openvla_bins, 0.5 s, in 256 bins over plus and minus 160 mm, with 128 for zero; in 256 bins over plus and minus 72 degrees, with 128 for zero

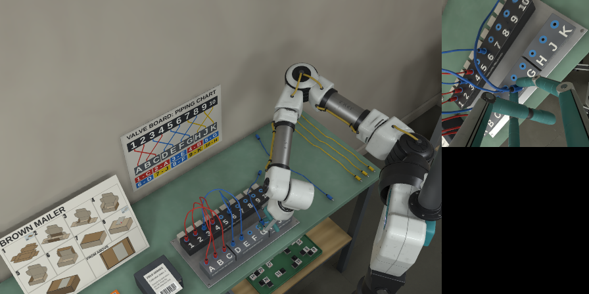R 139 247 1693, -28 39 88, 64 76 -13, 38, tips 0 54 154, 9 3 199, -13 5 201. Base. Camera 1565, -2 -67 -74

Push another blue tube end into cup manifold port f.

109 144 159 130 126 129 34 128 128 128 128 128 128 128 128 128 128 128 128
